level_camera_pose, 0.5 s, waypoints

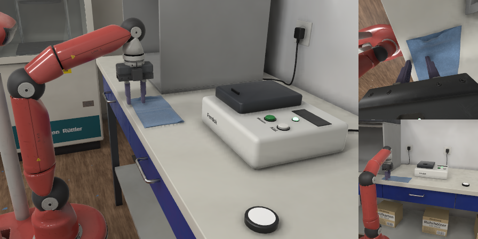R -141 396 1065, -1 100 0, 95 1 32, 36. Camera 1315, 0 40 92, 100 0 0
R465599516499600500595501532036

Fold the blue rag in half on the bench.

R465600516499600500595501532032
